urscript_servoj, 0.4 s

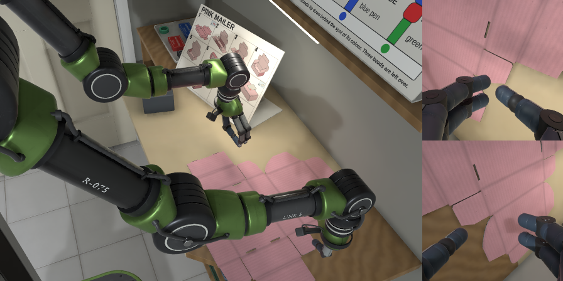R joints 4 28 55 -5 -84 -84, 640 -192 117, 10 57 -82, 14 81 58, 56, tips 0 -37 145, 12 36 146, -12 36 146. L joints -1 22 64 -11 -89 -70, 608 168 98, 15 -44 -88, -28 84 -47, 6, tips 0 12 146, 12 -11 146, -12 -11 146. Torso joints 749. Base. Camera 195 -608 961, 27 66 -70, 93 -37 1
servoj([0.0746, 0.4913, 0.9651, -0.0849, -1.4621, -1.4651]) # right
rq_move(142) # right
set_thumb([0.000, -0.037, 0.145]) # right
set_index([0.012, 0.036, 0.146]) # right
set_middle([-0.012, 0.036, 0.146]) # right
servoj([-0.0256, 0.3770, 1.1088, -0.1978, -1.5554, -1.2135]) # left
rq_move(243) # left
set_thumb([0.000, 0.012, 0.146]) # left
set_index([0.012, -0.011, 0.146]) # left
set_middle([-0.012, -0.011, 0.146]) # left
set_torso([0.749])
set_base([0.000, 0.000, 0.0000])

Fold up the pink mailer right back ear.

servoj([0.0744, 0.4854, 0.9881, -0.0856, -1.4794, -1.4661]) # right
set_index([0.012, 0.036, 0.147]) # right
set_middle([-0.012, 0.036, 0.147]) # right
servoj([-0.0244, 0.3737, 1.1282, -0.1979, -1.5712, -1.2175]) # left
set_thumb([0.000, 0.012, 0.145]) # left
set_torso([0.709])
set_base([0.000, 0.000, 0.0003])
